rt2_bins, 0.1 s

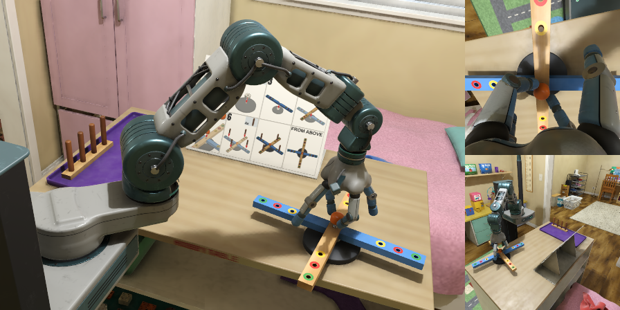R 408 -483 92, 0 0 -100, 81 58 0, 27, tips 0 -22 158, 104 0 153, 0 24 157, -98 0 155. Base. Camera -529 -485 773, 82 24 -51, 32 -95 7

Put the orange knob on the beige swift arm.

0 128 128 128 128 128 128 237 128 128 128 126 128 129 128 128 128 128 128 128 128 128 128
